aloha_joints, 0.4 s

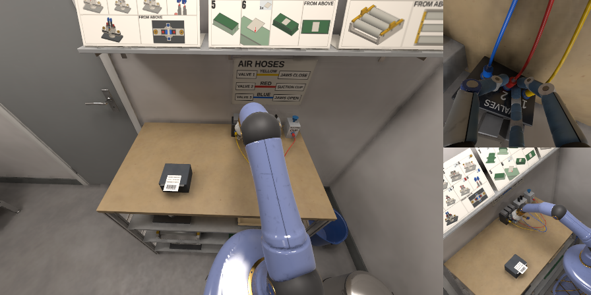R joints -18 49 -18 79 21 25 -97, 735 68 49, 49 0 -87, -1 100 0, 14, tips 0 -25 145, 8 4 147, -11 4 149. Torso joints 531. Base. Camera 20 154 695, 68 3 -73, 4 -100 0
[-0.311, 0.853, -0.306, 1.378, 0.360, 0.438, -1.701, 0.10, 0.000, -0.025, 0.145, 0.008, 0.004, 0.147, -0.011, 0.004, 0.149, 0.531, 0.000, 0.000, 0.000]

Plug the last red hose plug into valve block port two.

[-0.401, 0.646, -0.375, 1.600, 0.359, 0.432, -1.710, 0.11, 0.000, -0.023, 0.145, 0.007, 0.004, 0.147, -0.015, 0.004, 0.148, 0.530, 0.000, 0.000, 0.000]
